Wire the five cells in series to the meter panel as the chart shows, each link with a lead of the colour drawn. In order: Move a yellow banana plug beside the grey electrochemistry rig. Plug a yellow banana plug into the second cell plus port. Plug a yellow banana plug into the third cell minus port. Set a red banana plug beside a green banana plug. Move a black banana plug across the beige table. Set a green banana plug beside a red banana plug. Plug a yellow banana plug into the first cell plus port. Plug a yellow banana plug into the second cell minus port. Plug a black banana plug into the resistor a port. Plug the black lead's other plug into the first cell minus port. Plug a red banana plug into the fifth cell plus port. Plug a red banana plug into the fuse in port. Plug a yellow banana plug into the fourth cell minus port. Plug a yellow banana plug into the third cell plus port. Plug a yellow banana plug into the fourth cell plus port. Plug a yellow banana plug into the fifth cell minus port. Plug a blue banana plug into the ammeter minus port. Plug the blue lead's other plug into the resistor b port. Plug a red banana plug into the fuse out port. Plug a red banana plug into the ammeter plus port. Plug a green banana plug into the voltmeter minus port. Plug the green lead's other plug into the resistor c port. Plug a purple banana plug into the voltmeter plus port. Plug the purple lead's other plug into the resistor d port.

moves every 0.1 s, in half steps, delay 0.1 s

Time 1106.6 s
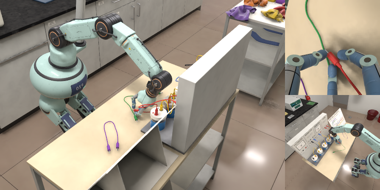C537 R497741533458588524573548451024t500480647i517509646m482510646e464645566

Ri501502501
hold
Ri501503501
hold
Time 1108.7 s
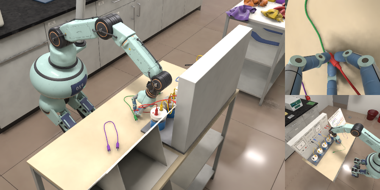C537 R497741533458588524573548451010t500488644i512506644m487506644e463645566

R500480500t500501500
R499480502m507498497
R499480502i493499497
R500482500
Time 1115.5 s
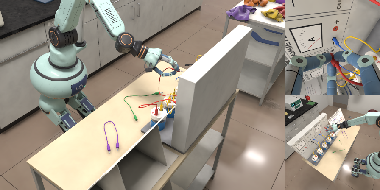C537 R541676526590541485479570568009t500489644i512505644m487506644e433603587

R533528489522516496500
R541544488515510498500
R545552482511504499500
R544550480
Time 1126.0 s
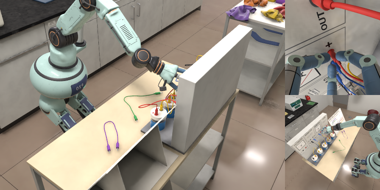C537 R555687516589542483487559580019t500484644i515508645m483509644e445614577

R445450508482494503500t500495503i503502502m498502502
R453462504477488506500
R474480503484490504500t500498501i501501501
R492492500
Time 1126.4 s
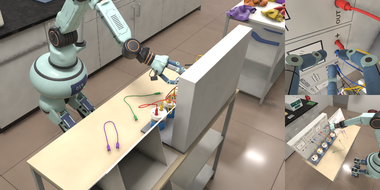C537 R545679518589542483481569570026t500479647i518510646m481511646e437607581

R500500500
hold
R496500501499500502500t500501500i499500500
R476502497490494505500t500504499i495497498m505497498
R455504497479486508500t500501500i499500500m501500500
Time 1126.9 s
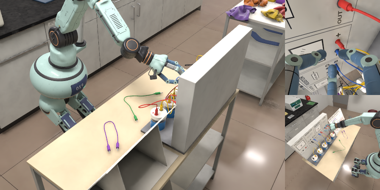C537 R544679518589542483480570569026t500479647i518511647m481511646e436607582

R440506498474482511500t500503499i496497499m504498499
R432506502476482511500t500499501i502501501m499501501
R431508506476482511500
R429510507475482513500
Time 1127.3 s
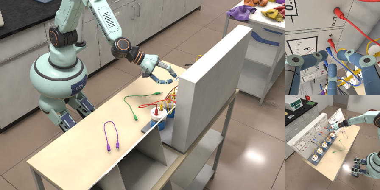C537 R531680518588546486467579552021t500481646i516509646m484509646e430603584

R431510506475482513500
R434510503476480511500
R437520501478478512500
R439528500479478514500
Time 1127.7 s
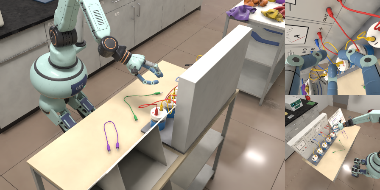C537 R516682519585551489454583531024t500480647i518510647m483510646e424600586

R442538499479478514500
R440550498481476515500
R441558501485474514500
R442564505488472513500
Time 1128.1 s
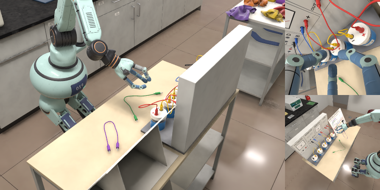C537 R503692519581559495442581509024t500480647i518510647m483510646e423601583

R447562503488470513500
R452560500488470511500
R454564499489470509500
R458568500493472508500
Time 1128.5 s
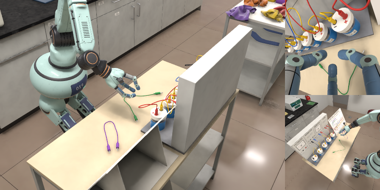C537 R491705520576565506436576488024t500480647i518510647m483510646e424605574

R462570501500480508500
R467568505506492506500
R475554505509500505500
R484538504507502504500
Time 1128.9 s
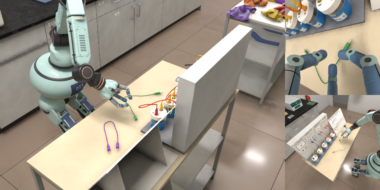C537 R483720521571568516434573481024t500480647i518510647m483510646e425611565

R493520502
R498506501
R500500500502500501500
hold
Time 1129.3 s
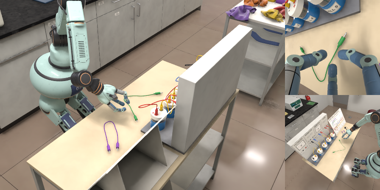C537 R482724521570569517433572483024t500480647i518510647m483510646e425612563

hold
R500498500
B500503500
B501507500
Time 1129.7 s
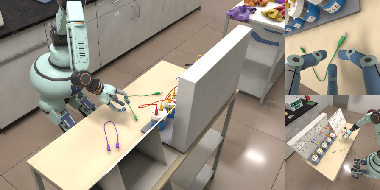C537 R482724521570569517433572484024t500480647i518510647m483510646e425612564

B502512500
B502517500
B503521500
B503525500
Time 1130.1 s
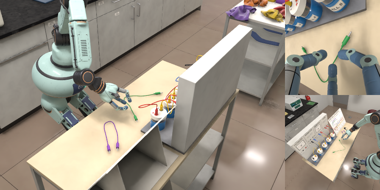C537 R485724526570569517433572484024t500480647i518510647m483510646e429612569

B503529500
B504532501
B505534501
B505535500
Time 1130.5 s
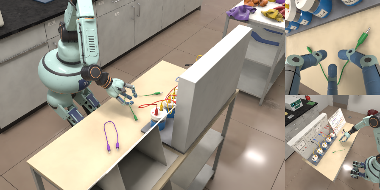C537 R493724537570569517433572484024t500480647i518510647m483510646e437612580

B505537500
B504537500
B504537500
B505536500
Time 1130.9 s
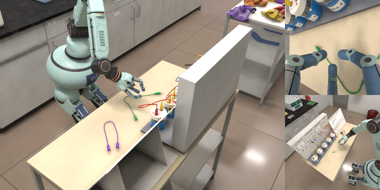C537 R502724550570569517433572484024t500480647i518510647m483510646e446612593

B505535501
B504532501
B503529500
R498500499 B503525500
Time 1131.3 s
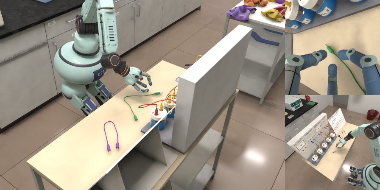C537 R511724562570569517433572484024t500480647i518510647m483510646e455612605

B503522500
B503517500
B502512500
B501508500
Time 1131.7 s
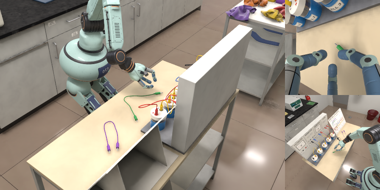C537 R516724569570569517433572484024t500480647i518510647m483510646e460612611

hold
hold
hold
R503504499
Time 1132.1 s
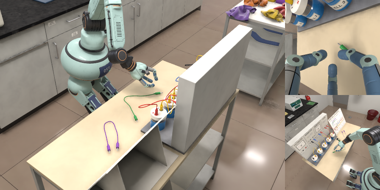C537 R517724570570569517433572484024t500480647i518510647m483510646e460612612

R506510502
R510518503
R514524502
R516528503
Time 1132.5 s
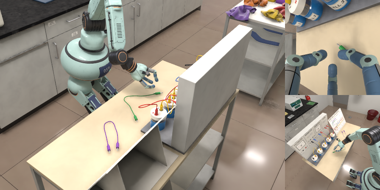C537 R518727570570569518433572484024t500480647i518510647m483510646e462615610

R516528503
R516526501
R516524501
R513520500
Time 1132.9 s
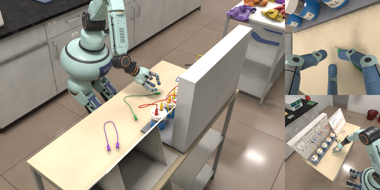C537 R522732571570569518433572484024t500480647i518510647m483510646e465618607

R506514500
R502508501
R502502501
hold
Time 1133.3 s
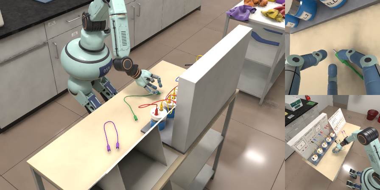C537 R523735571570569518433572484024t500480647i518510647m483510646e465620606

hold
R500510500498500499500
R501520503
R501520503
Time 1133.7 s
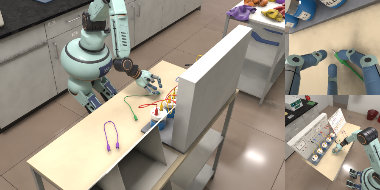C537 R524737571570569517433572483024t500480647i518510647m483510646e466621606

R500514500
R501508498
R500508500
R500510500
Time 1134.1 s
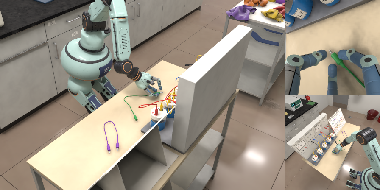C537 R524739571570569517433572483024t500480647i518510647m483510646e467622604

R501510498
R501508498
R500506500
R500506500
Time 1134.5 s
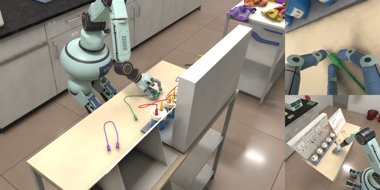C537 R524741571570569517433572483023t500480647i518509646m483509646e467623603

R502506501
R502506501m499502501
R501506503i500503501m499503501
Ri500504501m499504501
Ri500505501
Rm498505502
Ri500506501m498506502
hold
Ri500507501m497507502
Rt500501500i499504501m499504502
